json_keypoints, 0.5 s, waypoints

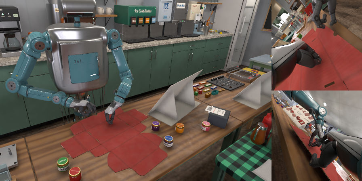R 335 -50 49, 40 40 -82, 58 58 57, 19, tips 17 23 106, 17 71 107, 6 44 75. L 419 40 17, 1 0 -100, -29 96 -1, 0, tips 14 -44 123, 20 -49 125, 5 -48 124. Base. Camera 1294 -383 706, -74 51 -44, 55 83 4
{"right": {"points": [286.4, -97.9, 147.2, 323.6, -61.0, 37.4, 346.3, -38.3, 59.7], "thumb": [16.7, 23.4, 106.0], "index": [16.8, 71.2, 107.5], "middle": [6.0, 43.6, 74.7]}, "left": {"points": [418.2, 40.2, 136.8, 416.1, 49.2, 16.8, 422.0, 30.0, 16.9], "thumb": [13.7, -44.2, 123.1], "index": [20.3, -49.4, 124.7], "middle": [5.2, -48.0, 124.0]}, "base": [0.0, 0.0, 0.000]}

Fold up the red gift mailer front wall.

{"right": {"points": [287.0, -97.8, 147.3, 323.7, -61.2, 37.3, 346.7, -38.3, 59.7], "thumb": [16.8, 23.7, 106.0], "index": [16.8, 71.0, 107.9], "middle": [5.9, 43.4, 74.7]}, "left": {"points": [450.1, 36.1, 143.3, 446.8, 45.5, 23.3, 452.9, 26.1, 23.3], "thumb": [18.7, -68.8, 110.6], "index": [19.3, -31.6, 115.8], "middle": [5.1, -41.0, 119.7]}, "base": [0.0, 0.7, 0.000]}
